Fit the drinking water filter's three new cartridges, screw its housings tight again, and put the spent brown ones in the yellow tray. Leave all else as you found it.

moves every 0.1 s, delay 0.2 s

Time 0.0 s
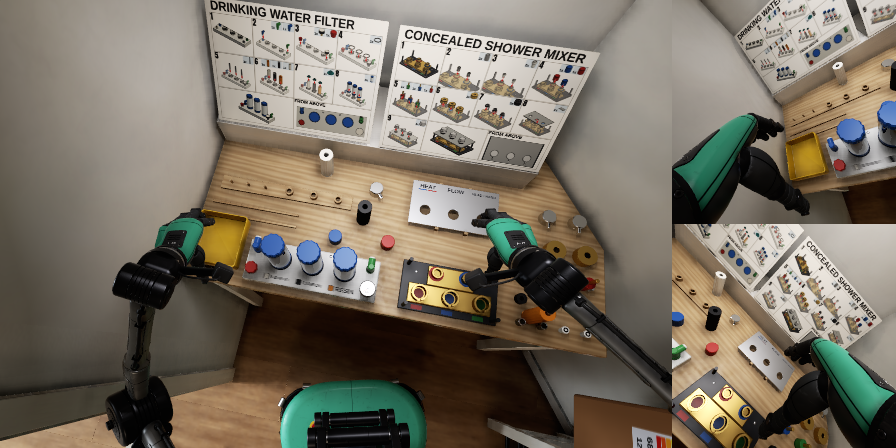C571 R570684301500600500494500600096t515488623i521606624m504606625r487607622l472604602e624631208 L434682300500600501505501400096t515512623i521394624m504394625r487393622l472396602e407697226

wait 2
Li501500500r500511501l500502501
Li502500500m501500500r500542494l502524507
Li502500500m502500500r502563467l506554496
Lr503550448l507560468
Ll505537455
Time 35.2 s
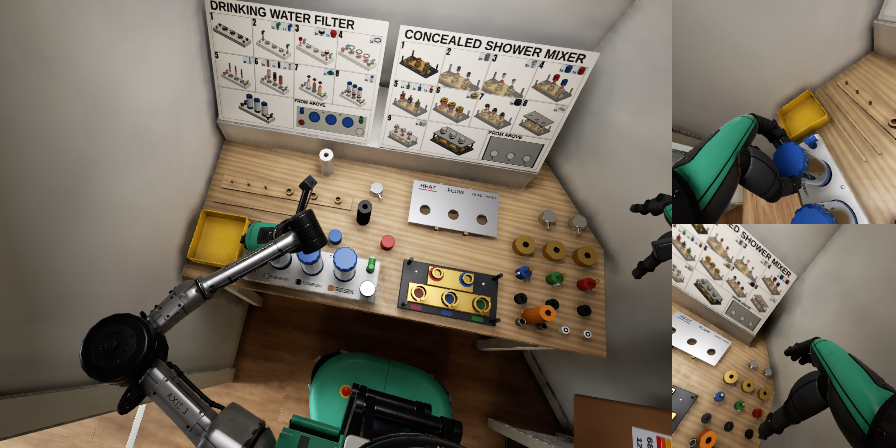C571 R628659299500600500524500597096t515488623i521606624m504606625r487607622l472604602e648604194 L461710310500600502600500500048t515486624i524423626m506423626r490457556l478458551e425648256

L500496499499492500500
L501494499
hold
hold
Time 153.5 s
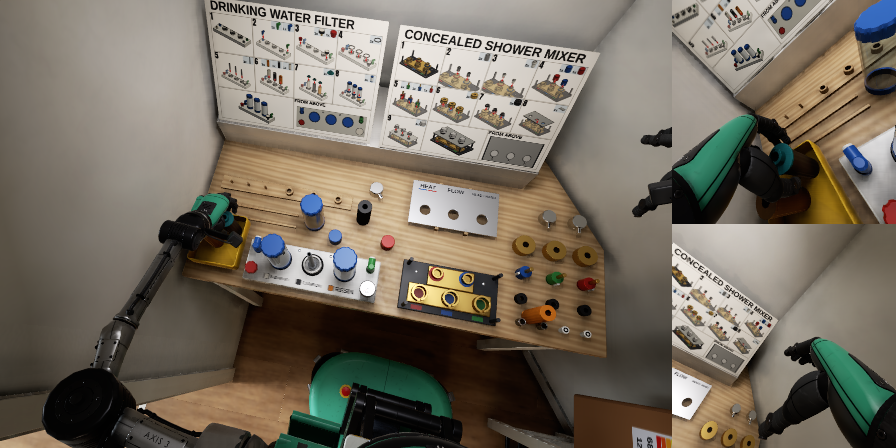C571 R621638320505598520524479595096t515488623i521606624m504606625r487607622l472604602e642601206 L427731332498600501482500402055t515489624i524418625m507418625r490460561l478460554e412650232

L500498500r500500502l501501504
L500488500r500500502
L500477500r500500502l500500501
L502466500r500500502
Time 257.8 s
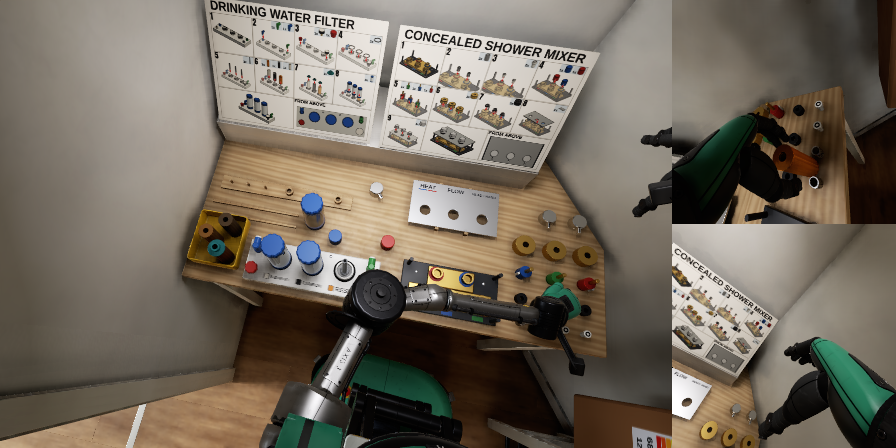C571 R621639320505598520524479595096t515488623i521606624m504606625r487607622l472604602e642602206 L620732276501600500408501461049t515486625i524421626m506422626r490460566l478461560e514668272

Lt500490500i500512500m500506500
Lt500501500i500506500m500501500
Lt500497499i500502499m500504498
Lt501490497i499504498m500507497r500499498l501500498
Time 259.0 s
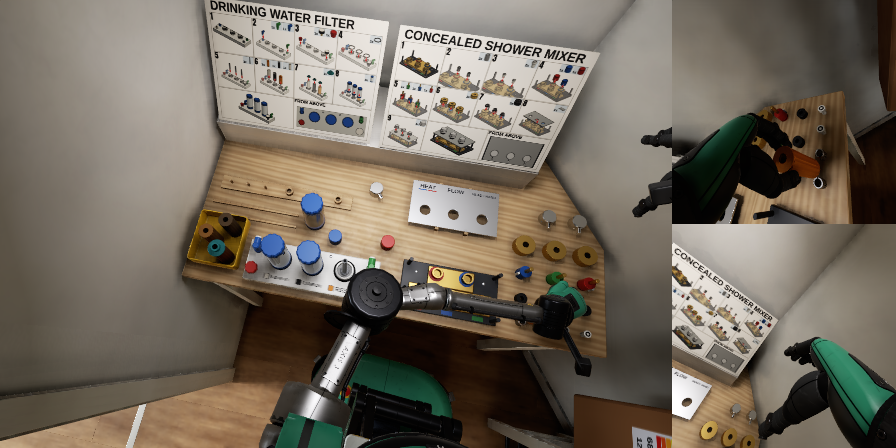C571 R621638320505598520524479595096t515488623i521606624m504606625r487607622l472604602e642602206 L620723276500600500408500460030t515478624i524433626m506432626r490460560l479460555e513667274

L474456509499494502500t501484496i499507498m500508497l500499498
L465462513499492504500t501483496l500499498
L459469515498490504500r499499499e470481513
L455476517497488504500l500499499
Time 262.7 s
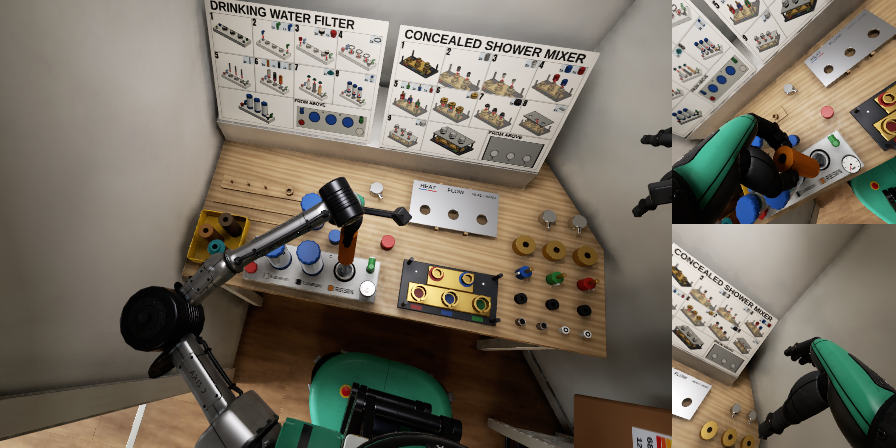C571 R621638320505598520524479595096t515488623i521606624m504606625r487607622l472604602e642602206 L504697313492592462483461409029t515477624i524433625m506432626r490457556l478458551e432652264

L499502497
L499502497
L499500496502500500500
L500499496504500500500
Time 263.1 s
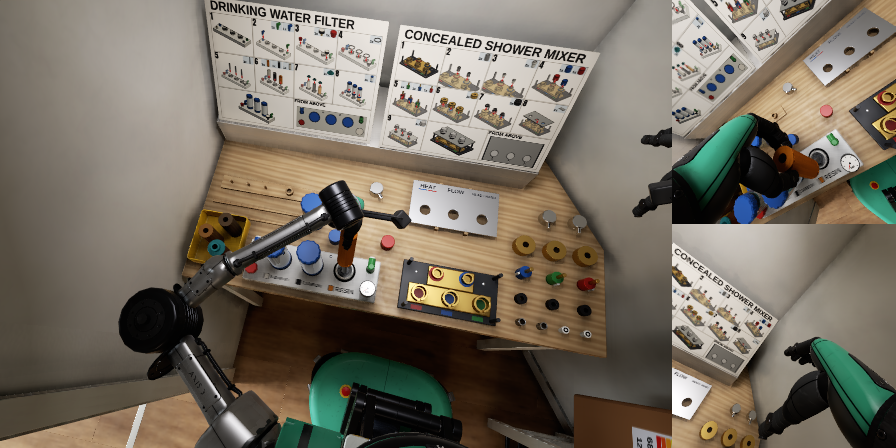C571 R621638320505598520524479595096t515488623i521606624m504606625r487607622l472604602e642602206 L504698312492592462483461409029t515477624i524433625m506432626r490457556l478458551e432652263

L500499497
hold
hold
hold
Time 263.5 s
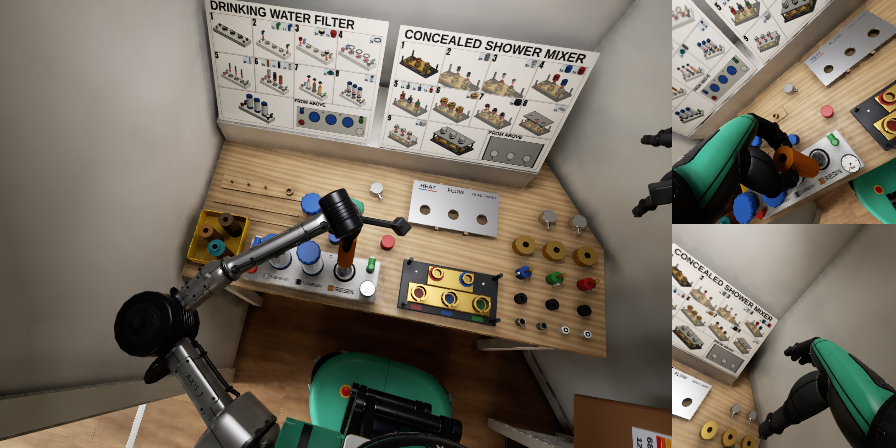C571 R621638320505598520524479595096t515488623i521606624m504606625r487607622l472604602e642602206 L504698311492593465483464408029t515477624i524433625m506432626r490457556l478458551e430652262

L499498496505500499500
L498496492510500498500
L497496488513500497500
L497497486515500497500
L498500487514500497500
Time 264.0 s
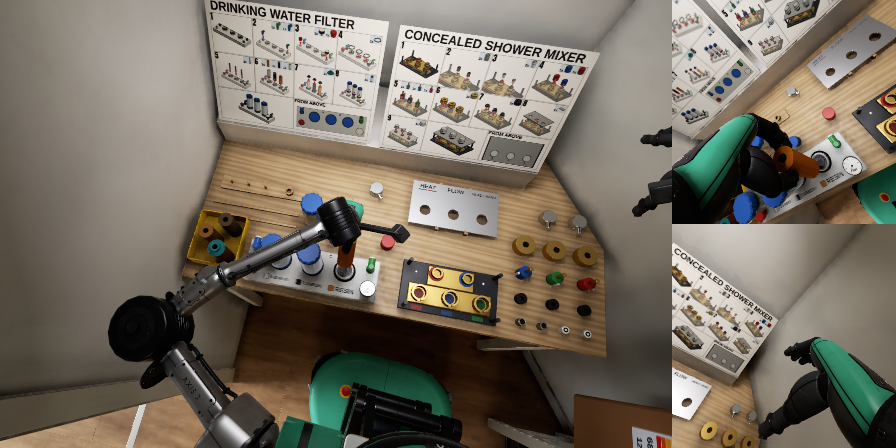C571 R621639320505598520524479595096t515488623i521606624m504606625r487607622l472604602e642602206 L504697309494596474482474405029t515477624i524433625m506432626r490457556l478458551e426652257

L498503489511500497500
L498506492508500498500
L499510495506500499500
L500518497504500499500
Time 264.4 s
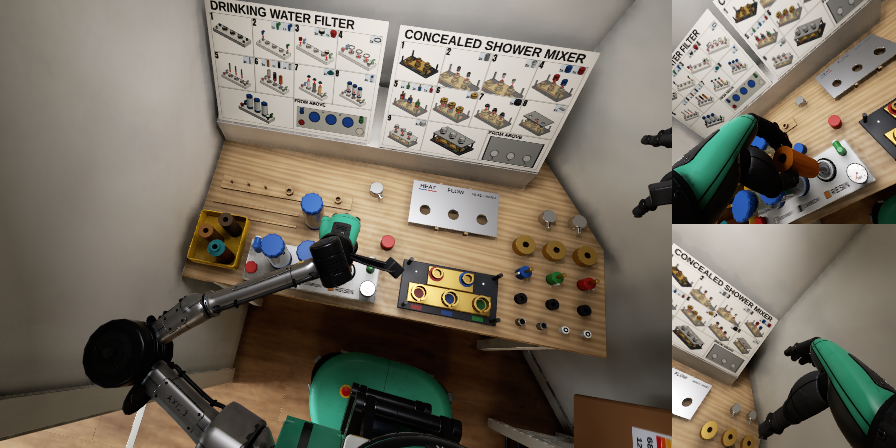C571 R621638320505598520524479595096t515488623i521606624m504606625r487607622l472604602e642602206 L503698305498600493482493402029t515477624i524433625m506432626r490457556l478458551e420651249

L500525498
L499530499
L499532499
L500533499
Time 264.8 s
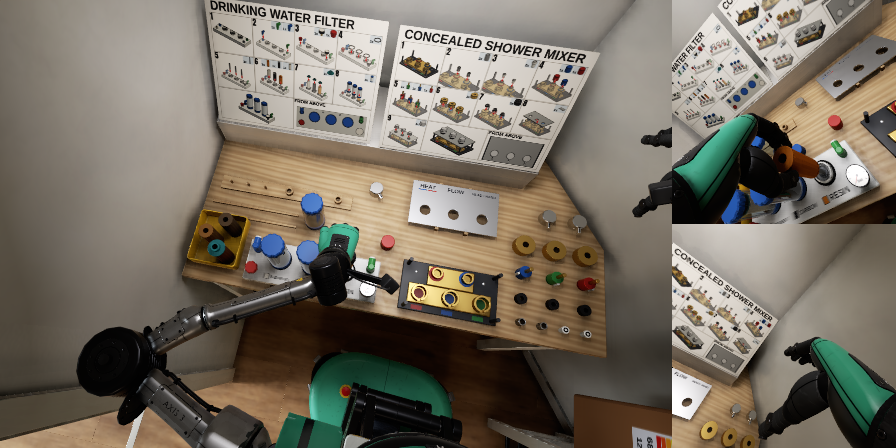C571 R621638320505598520524479595096t515488623i521606624m504606625r487607622l472604602e642602206 L503707304499600498482498402029t515477624i524433625m506432626r490457556l478458551e419654248

L500530500501500500500
L500522500
L500514500
L500507500
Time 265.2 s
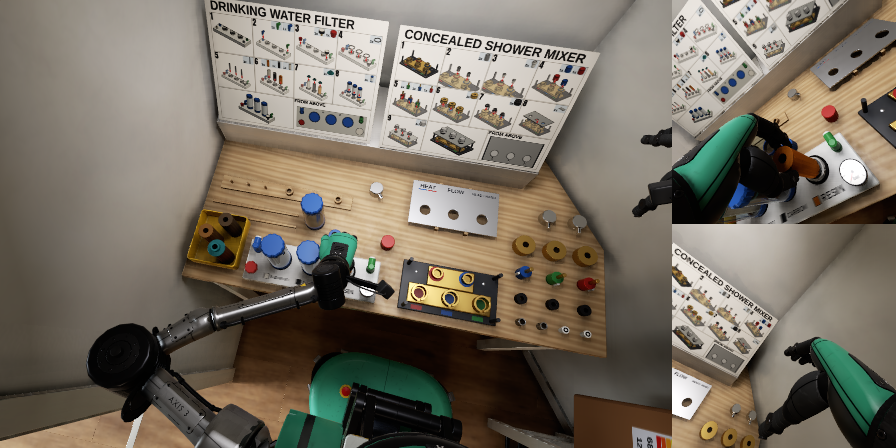C571 R621638320505598520524479595096t515488623i521606624m504606625r487607622l472604602e642602206 L502720304499600498482498402029t515477624i524433625m506432626r490457556l478458551e420657249

hold
hold
Lt500488497i500505499m500506498
Lt500496499i500502499m500502499
Lt500501500i500499500m500499500
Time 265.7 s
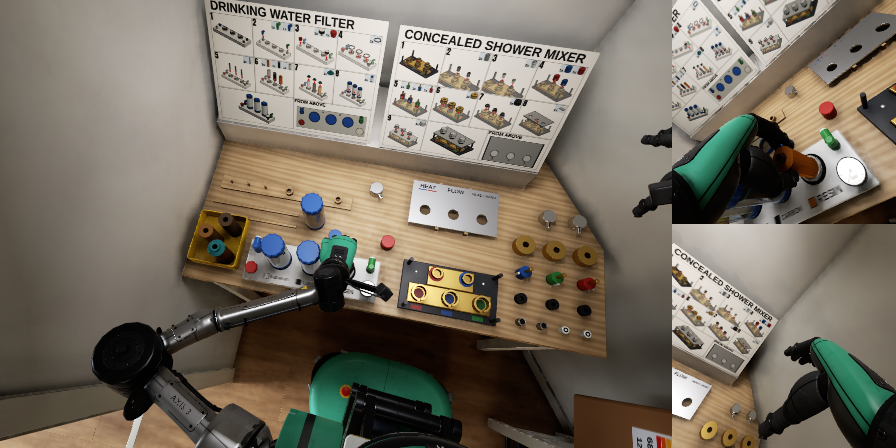C571 R621638320505598520524479595096t515488623i521606624m504606625r487607622l472604602e642602206 L502723304499600499482499402030t515477624i524433625m506432626r490457556l478458551e420658249

Lt500501500i499498500m500499500
Lt500501500i500498500m500498500
Lt500502500i500497500m500498500
Lt500505500i500494500m500493500r500501501l500501501
Lt500508500i500491500m500490500r500501502l500500503
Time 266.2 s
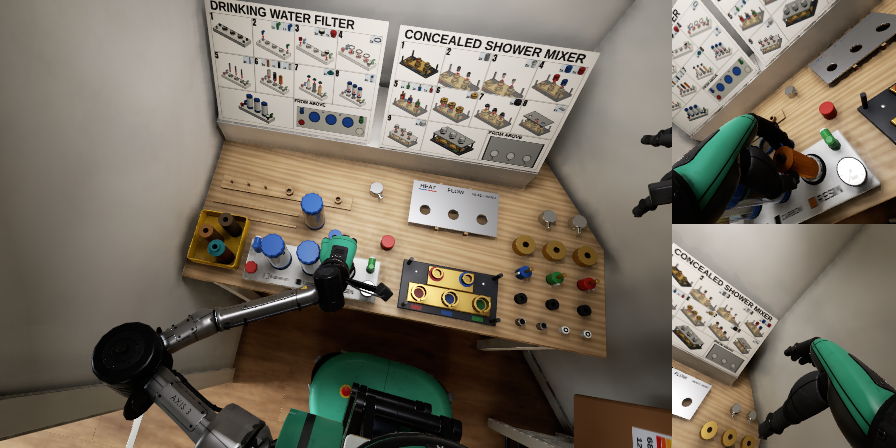C571 R621638320505598520524479595096t515488623i521606624m504606625r487607622l472604602e642602206 L502723304499600499482499402034t515480624i524431625m506430626r490457556l478458551e420658249

Lt500506500m500492500r500502506l500501504
Lt500502500r500501504l501503504
Lr500501507l501502505
Lt500499500i500499500
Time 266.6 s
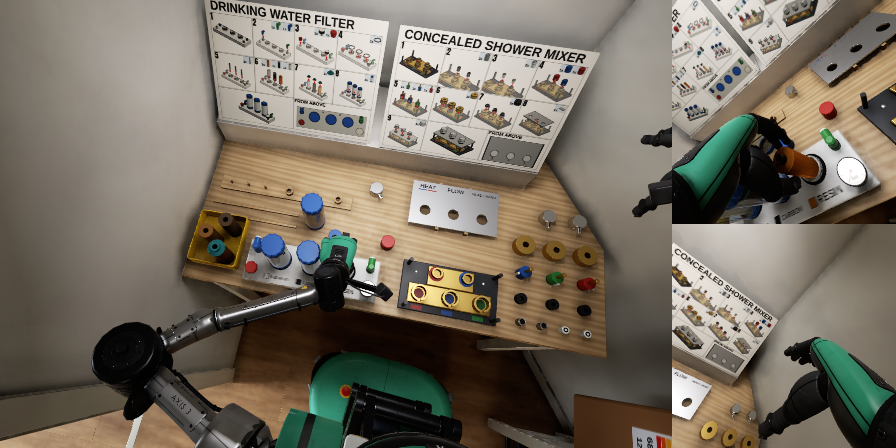C571 R621638320505598520524479595096t515488623i521606624m504606625r487607622l472604602e642602206 L502723304499600499482499402051t515487624i524421625m506420626r490459561l478460555e420658249

L500498500r500501503
L500488500r500500502l500500502
L500477500r500500501
L499471500e497488498
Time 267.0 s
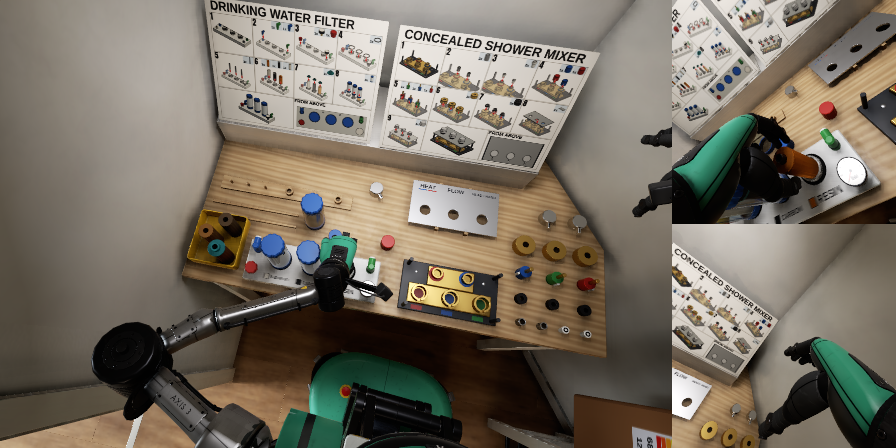C571 R621638320505598520524479595096t515488623i521606624m504606625r487607622l472604602e642602206 L502722304499600499482499402050t515486624i524421625m506420626r490460565l479461559e420657248

L495469500
L481471501
L466476503
L454482506
